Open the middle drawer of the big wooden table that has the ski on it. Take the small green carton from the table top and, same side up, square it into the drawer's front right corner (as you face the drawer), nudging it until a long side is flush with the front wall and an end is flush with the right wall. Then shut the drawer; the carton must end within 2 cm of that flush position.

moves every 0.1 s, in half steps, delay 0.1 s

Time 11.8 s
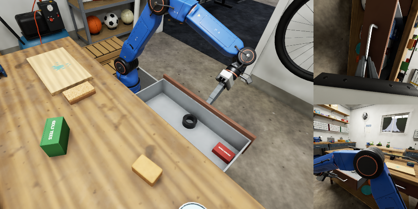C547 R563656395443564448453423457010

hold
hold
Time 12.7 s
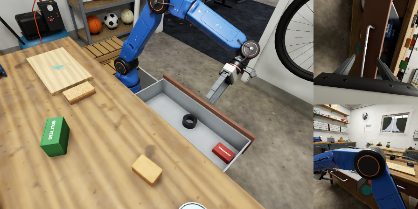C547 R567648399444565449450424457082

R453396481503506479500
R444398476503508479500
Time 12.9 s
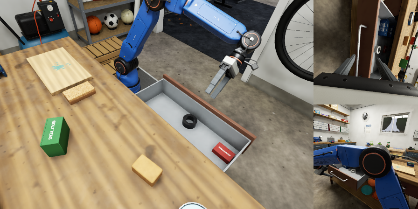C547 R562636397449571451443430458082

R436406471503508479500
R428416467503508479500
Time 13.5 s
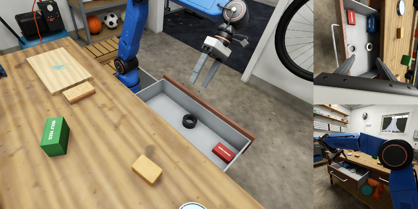C547 R538614385463582457426446461082

R396470455502506483500
R396478455500506484500
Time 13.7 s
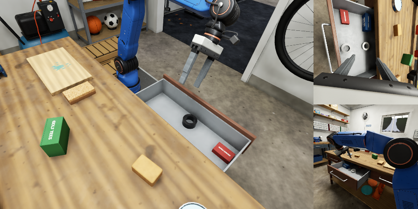C547 R527612380467585459422451462082

R396482455499506486500
R395484454501506487500
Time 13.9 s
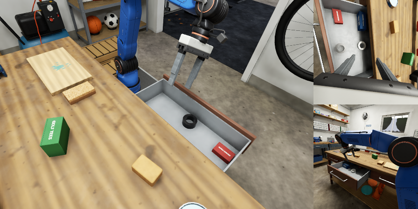C547 R519611377470586460419454463082

R395484454502506486500
R395484454502506486500
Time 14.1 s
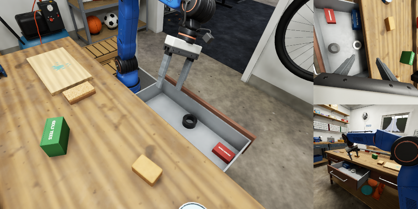C547 R508610371473588461416459464082

R396484455500504484500
R397484453499504486500
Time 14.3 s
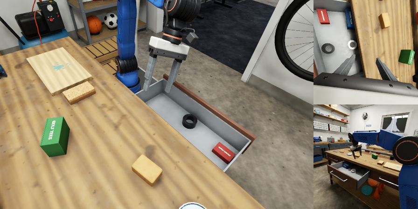C547 R495608365479590463413466466082

R395482454501506487500
R396484452501506487500
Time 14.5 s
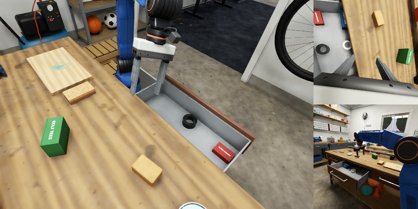C547 R487607361482591463411469467082

R395486454502506486500
R396484455500506484500
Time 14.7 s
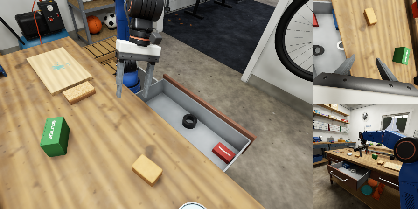C547 R473606355487593464408476469082

R396484452501506487500
R396482452501506487500
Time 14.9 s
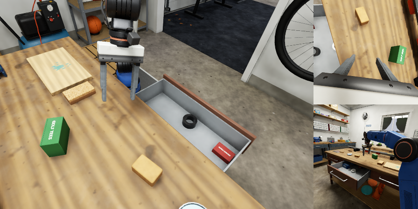C547 R463605350492593465406481470082

R395484454501506487500
R395484454500506484500
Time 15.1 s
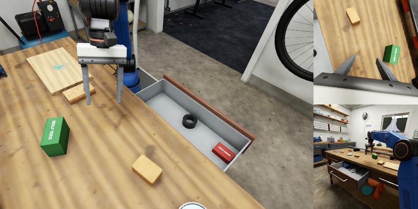C547 R455604346495594466405485472082

R397482453499504486500
R397484453501504487500
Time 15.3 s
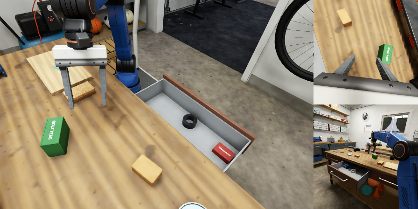C547 R444603341500594466404490473082

R406486458502504489500
R419488465501506490500
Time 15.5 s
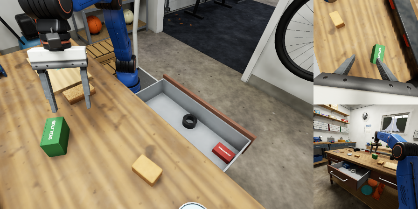C547 R431601335505594467403496475082

R442488476499504492500
R462488486
